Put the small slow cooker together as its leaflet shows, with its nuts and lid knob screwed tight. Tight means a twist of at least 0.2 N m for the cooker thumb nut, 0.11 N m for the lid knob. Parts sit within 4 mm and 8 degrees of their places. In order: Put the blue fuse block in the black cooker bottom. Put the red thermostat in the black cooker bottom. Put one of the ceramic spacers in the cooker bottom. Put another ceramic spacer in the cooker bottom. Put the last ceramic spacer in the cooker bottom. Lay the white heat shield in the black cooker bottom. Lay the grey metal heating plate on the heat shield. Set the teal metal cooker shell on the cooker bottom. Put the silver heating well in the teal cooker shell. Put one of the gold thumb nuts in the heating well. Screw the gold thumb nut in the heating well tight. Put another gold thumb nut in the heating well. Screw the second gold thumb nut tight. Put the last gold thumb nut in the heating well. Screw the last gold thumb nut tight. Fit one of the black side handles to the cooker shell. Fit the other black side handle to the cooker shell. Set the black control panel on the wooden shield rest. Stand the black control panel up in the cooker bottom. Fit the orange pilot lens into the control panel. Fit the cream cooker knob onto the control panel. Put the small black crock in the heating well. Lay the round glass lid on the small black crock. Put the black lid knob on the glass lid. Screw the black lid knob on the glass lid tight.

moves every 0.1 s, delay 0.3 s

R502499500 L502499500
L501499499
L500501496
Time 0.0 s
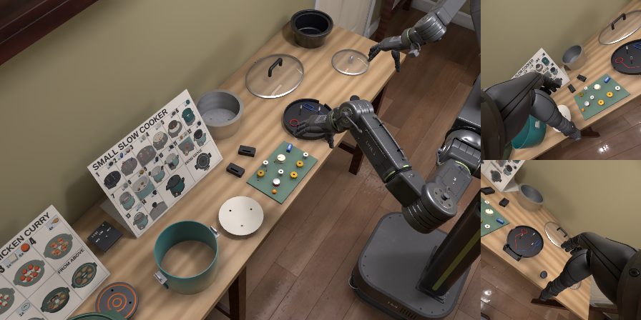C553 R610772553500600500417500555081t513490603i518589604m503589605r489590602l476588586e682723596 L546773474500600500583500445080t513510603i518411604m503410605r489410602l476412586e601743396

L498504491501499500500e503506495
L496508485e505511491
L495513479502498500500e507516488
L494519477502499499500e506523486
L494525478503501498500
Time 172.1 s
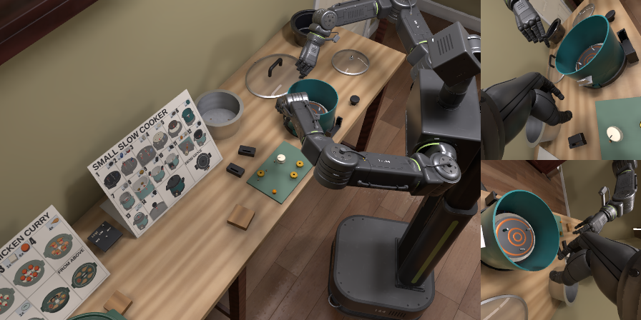C553 R546803577458590505490500400015t512520604i512559605m505537562r492534555l482532550e635764619 L529809526481598502493500400015t512480604i513441606m506463562r491466556l482467550e552750432

hold
hold
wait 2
B504500500
B512499500
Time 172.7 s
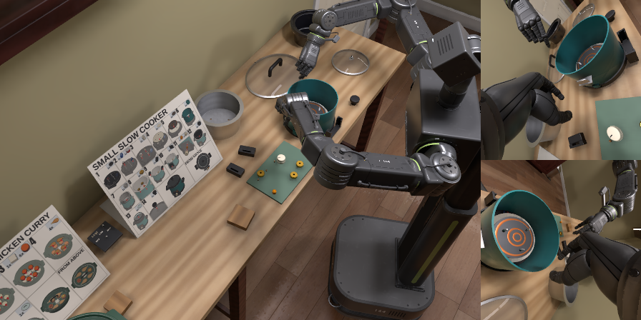C553 R546803576458590505490500400015t512520604i512559605m505537562r492534555l482532550e635764619 L529809526481598502493500400015t512480604i513441606m506463562r491466556l482467550e552750431

B522497500
B532496500
B541496500
B548496500
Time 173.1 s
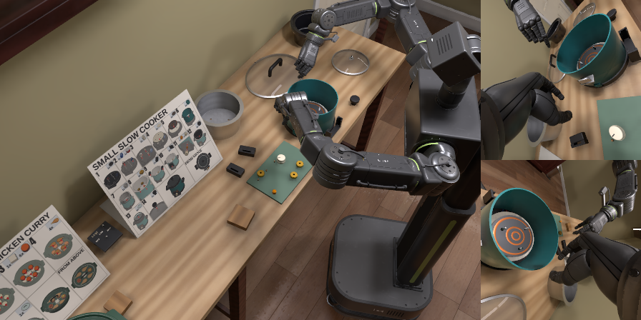C553 R542803577457590505490500400015t512520604i512559605m505537562r492534555l482532550e630764620 L525808527480598502493500400015t512480604i513441606m506463562r491466556l482467550e548750433

B552495501
B553494501
B551494500
B548495500
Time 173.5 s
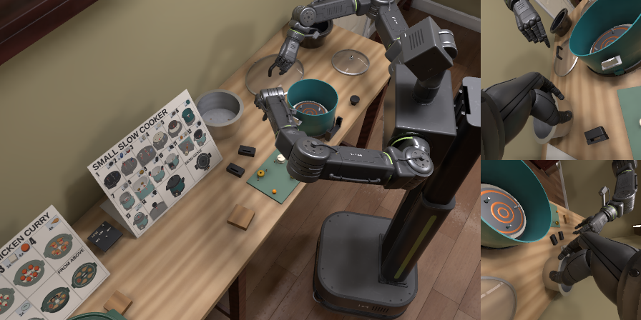C553 R522803583458591504490500400015t512520604i512559605m505537562r492534555l482532550e611764626 L506809532481598502493500400015t512480604i513441606m506463562r491466556l482467550e529750438

B542496500
B535497500
B525497500
B514498500
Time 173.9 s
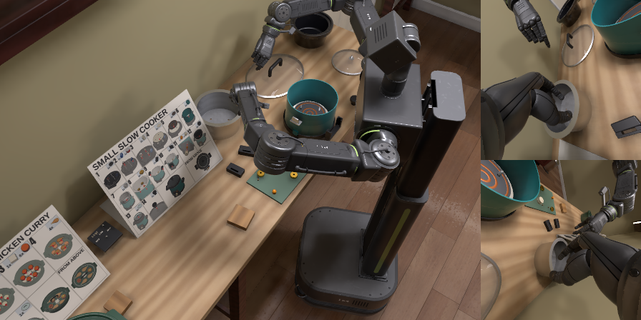C553 R503804589458591504490500400015t512520604i512559605m505537562r492534555l482532550e592764632 L486809539481598502493500400015t512480604i513441606m506463562r491466556l482467550e510750444

hold
hold
hold
hold
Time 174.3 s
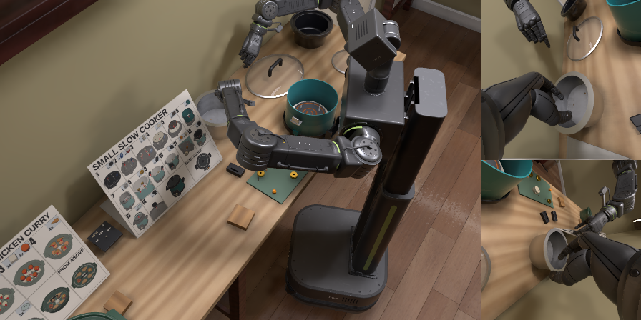C553 R496803591458591504490500400015t512520604i512559605m505537562r492534555l482532550e586764634 L479809541481598502493500400015t512480604i513441606m506463562r491466556l482467550e503750446

hold
hold
hold
hold
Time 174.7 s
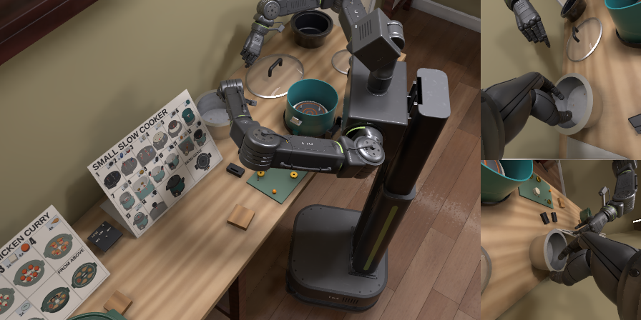C553 R497803591458591504490500400015t512520604i512559605m505537562r492534555l482532550e585764634 L480809540481598502493500400015t512480604i513441606m506463562r491466556l482467550e503750446

hold
hold
hold
R490498494500499500500t500496500i500504500 L496496497500500499500t500504500i500496500
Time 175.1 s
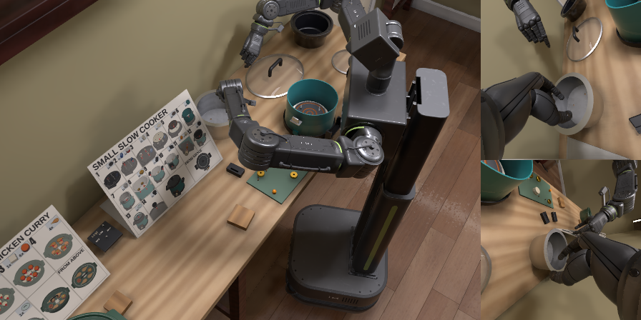C553 R497803591458590504490500400015t512520604i512559605m505537562r492534555l482532550e586764634 L480809540481598502493500400015t512480604i513441606m506463562r491466556l482467550e503750446

R479496488 L491491495500499497500
R463493481500498500500 L482485491500499495500
R451491476500498500500 L476481489500499494500
R445490473500497500500 L474482488499499493500
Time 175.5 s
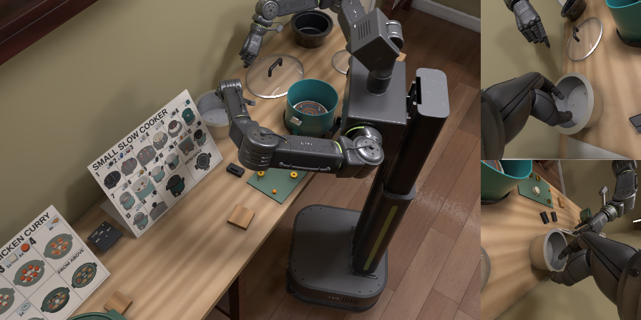C553 R494803590458591504491500400019t512518604i512562605m505537562r492534555l482532550e583763633 L479808540482598501493500400019t512482604i513438606m506463562r491466556l482467550e503751446

R446492473e443489475 L476485489499499493500
R459501479500498501500e456495479 L484494492
R475510486e472500486 L491501495
R489512493500499501500 L498505497
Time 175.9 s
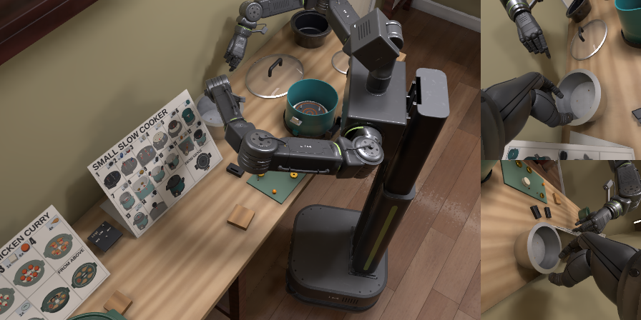C553 R478801583459591503494500400021t512516604i512563605m505537562r492534555l482532550e566760628 L471803537489599501494500400021t512484604i513437606m506463562r491466556l482467550e503753446

hold
hold
hold
hold
